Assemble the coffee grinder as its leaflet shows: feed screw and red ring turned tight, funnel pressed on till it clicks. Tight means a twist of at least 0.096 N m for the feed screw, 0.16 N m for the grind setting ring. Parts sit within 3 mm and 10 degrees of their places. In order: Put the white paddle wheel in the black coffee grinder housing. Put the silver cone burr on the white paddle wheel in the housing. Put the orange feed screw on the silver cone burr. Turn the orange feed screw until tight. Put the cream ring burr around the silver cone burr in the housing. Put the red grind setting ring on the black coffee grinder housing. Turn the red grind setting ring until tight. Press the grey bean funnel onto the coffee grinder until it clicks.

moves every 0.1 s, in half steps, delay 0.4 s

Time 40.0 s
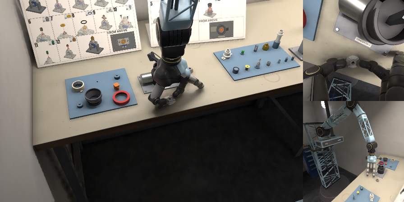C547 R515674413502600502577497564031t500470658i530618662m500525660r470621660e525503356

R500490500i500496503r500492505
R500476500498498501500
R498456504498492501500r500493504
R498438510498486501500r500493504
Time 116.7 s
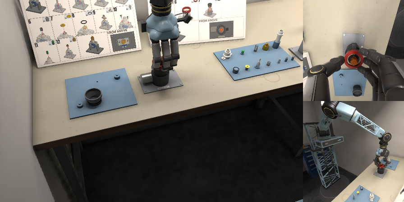C547 R506649438500600496529497404052t500462675i530524677m500538679r470524677e591518390

R500504497507500499500
R500504500
R500506500
hold
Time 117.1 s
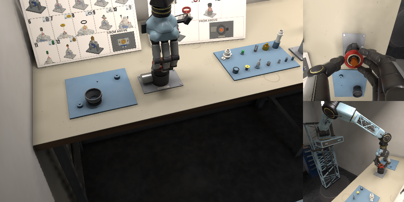C547 R506650438500600497529497404052t500462675i530524677m500538679r470524677e590518390

hold
hold
hold
R500496500
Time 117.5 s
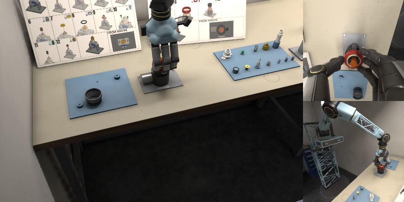C547 R506652438501600500529500404052t500462676i530524677m500538678r470523677e590517390

R499494498
hold
R500498500
hold
R500502500
R500504500
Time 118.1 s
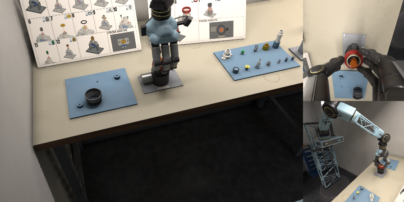C547 R506651438501600500529499404052t500462676i530523677m500537678r470523677e590517390

R500504500
hold
hold
R500504500501516502500
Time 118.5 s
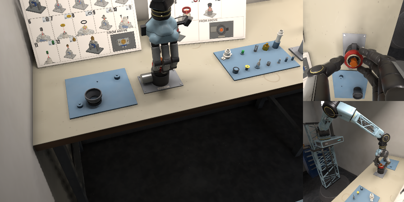C547 R506651437501600500529500404052t500462676i530523677m500537678r470523677e590517389

R500504500501536502500
R499504498500562500500e460470484
R497504500500582500500
R497504500500594500500
R497502500501596502500
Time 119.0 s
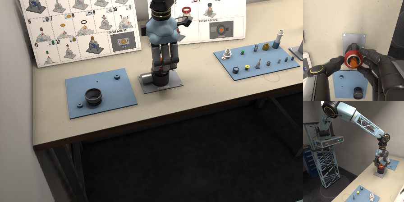C547 R506652438500600500525500403052t500462676i530523677m500537678r470523677e589517389

R497502500503598500500
R497502500502598499500
R497502500500598500500
R497504500500600500500
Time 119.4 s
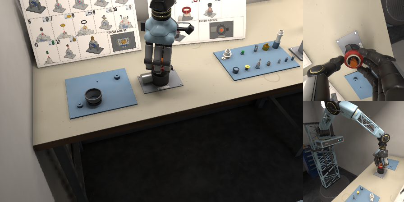C547 R507652438500600500471500404052t500462676i530523677m500537678r470522676e582511386

R497504500502602499500
R497502500502602499500
R497502500502602499500
R497502500500602500500
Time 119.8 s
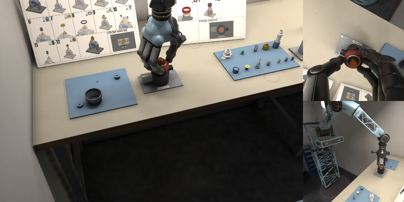C547 R507652438500600500416500446052t500461676i530523677m500537678r470522676e574506382

R496502501500604500500
R496502501502606499500
R496502501502606499500
R496502501501606502500
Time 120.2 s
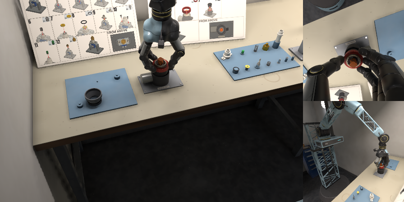C547 R507652438500600500401500517052t500461676i530522677m500537678r470522676e565502377

R497502503501608502500
R497502503500608500500
R496502501500608500500e455502478
R496502501500608500500
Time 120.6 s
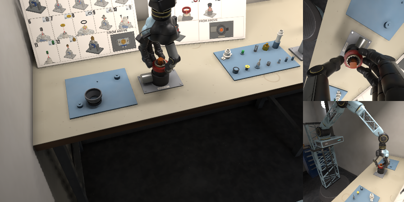C547 R506652438500600500441500580052t500461676i530522677m500536678r470522676e555500372

R497502503500606500500
R497502503500606500500
R498502501502608499500
R498502501502608499500
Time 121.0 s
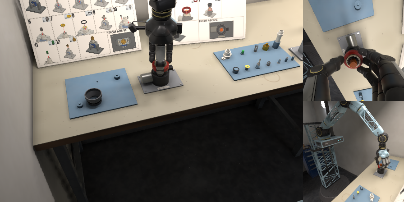C547 R507652438500600500515500599052t500461676i530522677m500536678r470522676e546499368

R498502501500606500500
R498502501501606502500
R498502501500604500500
R498502501500602500500
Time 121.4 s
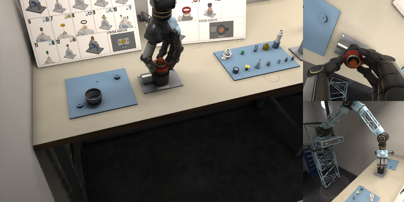C547 R507652438500600500580500560052t500461676i530522677m500536678r470522676e536500362

R498504501500600500500
R498502501502570499500
hold
hold
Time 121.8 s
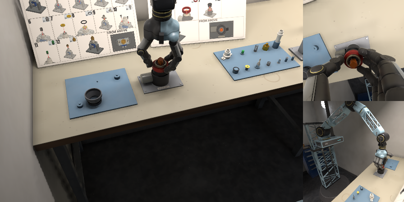C547 R507652438500600500599500488052t500461676i530522677m500537678r470522677e527502357

R498502501501500502500
hold
hold
R500500500
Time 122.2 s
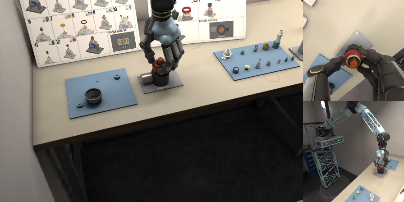C547 R507652438501600500582499442052t500462676i530522677m500537678r470523677e521505353

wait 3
Rt500520495i500494498m500481496r500495499
R498502501t500510498i500497499m500491498r500498499
R498502501500502500500t500499500i500500501m500499500r500499500
Ri500501500m500501500r500501500
Rt500499500
Rt500499500i500501500r500501500
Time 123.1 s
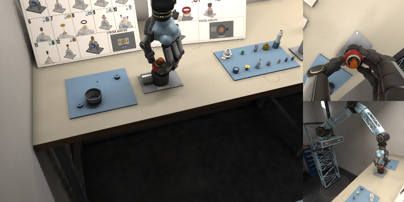C547 R507652438500600500582500442052t500462676i530522677m500537678r470523677e521505353

R500504500500496500500t500498500i500501500m500501500r500501500
R500502500500472500500t500494500i500506500m500504500r500506500
R500502500500444500500t500492500i500516500m500508500r500516501
R500500500500418500500t500492500i500522500m500509500r500521501
R500500500500404500500t500495500i500515501m500505500r500514501
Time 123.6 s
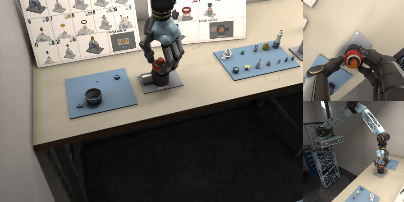C547 R507652438500600500581500442056t500460676i530524677m500539678r470524677e520505353

R500500500498398501500t500499500i500507501m500501500
R502500499498398501500t500501500i500501500m500498500
R501498502500398500500t500502500i500499500m500497500
R500498500500398500500
